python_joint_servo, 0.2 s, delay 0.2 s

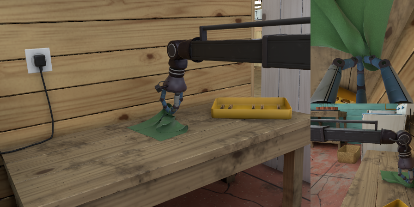R joints -45 272 272 0 -73 18, 798 744 469, 20 21 -96, 87 42 27, 2, tips 0 -9 144, 8 7 146, -8 -1 145. Torso joints 224. Camera -368 528 762, 95 23 -22, 22 -97 -6
arm.servo_j([-0.782, 0.272, 0.272, 0.005, -1.278, 0.318])
arm.gripper.move(0.002)
arm.move_thumb(0.000, -0.009, 0.144)
arm.move_index(0.008, 0.007, 0.146)
arm.move_middle(-0.008, -0.001, 0.145)
torso.move(0.224)

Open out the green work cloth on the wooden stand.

arm.servo_j([-0.743, 0.272, 0.272, 0.002, -1.483, 0.134])
arm.gripper.move(0.000)
arm.move_thumb(0.000, -0.001, 0.141)
arm.move_index(-0.005, -0.003, 0.137)
arm.move_middle(0.005, -0.003, 0.138)
